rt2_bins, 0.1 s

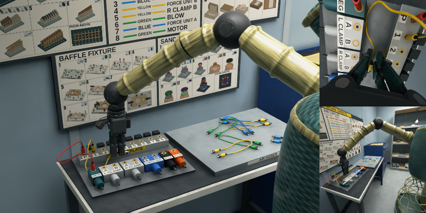R 880 105 74, 2 3 -100, 94 -35 0, 12. Base. Camera -415 921 931, 72 -57 -41, -63 -78 -2

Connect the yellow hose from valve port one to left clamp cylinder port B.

0 126 129 132 137 124 119 255 128 128 128
